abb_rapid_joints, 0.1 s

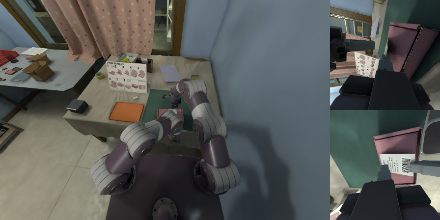R joints -13 59 8 73 -4 32 107, 575 -75 888, 14 0 -99, -99 0 -14, 0. L joints -49 58 44 75 50 -68 -93, 494 -63 861, 94 0 -34, -34 0 -94, 0. Torso joints 763. Base. Head 0 54. Camera 17 -1 1629, 58 0 -81, 0 -100 0
T_ROB_R: MoveAbsJ [-13.5,59.3,7.9,73.0,-3.9,32.0,106.7], vmax, fine, tool0;
T_ROB_R: g_MoveTo 0.0;
T_ROB_L: MoveAbsJ [-48.7,57.8,43.6,74.9,49.8,-67.8,-93.1], vmax, fine, tool0;
T_ROB_L: g_MoveTo 0.3;
Set_torso [763.2];
Set_base [0.0,0.0,0.0];
Set_head [0.1,54.4];

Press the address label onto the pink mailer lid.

T_ROB_R: MoveAbsJ [-14.3,61.1,7.8,71.6,-2.6,32.7,106.5], vmax, fine, tool0;
T_ROB_L: MoveAbsJ [-49.3,60.9,43.4,72.6,50.2,-68.2,-92.6], vmax, fine, tool0;
T_ROB_L: g_MoveTo 0.0;
Set_head [0.0,54.3];
